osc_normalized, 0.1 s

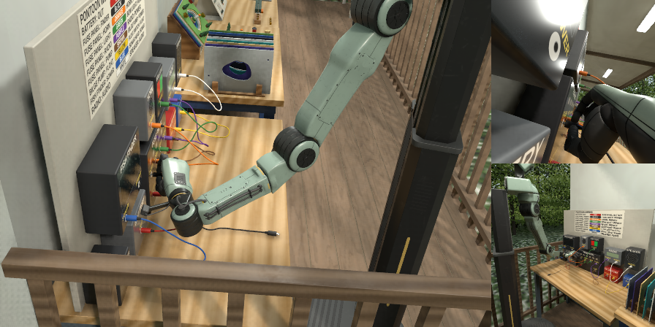R 617 151 122, 60 -57 -56, 11 -64 76, 0, tips 22 43 129, 25 69 131, 8 54 77, -14 51 68. Base. Camera 80 1264 964, 20 -82 -54, -96 -28 6

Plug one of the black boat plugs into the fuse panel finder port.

[0.016, 0.006, -0.001, 0.000, 0.000, 0.000, 1.00, 0.000, 0.000, 0.000, 0.000, 0.000, 0.000, 0.000, 0.000, 0.000, 0.000, 0.000, -0.007, 0.000, 0.000, 0.000]
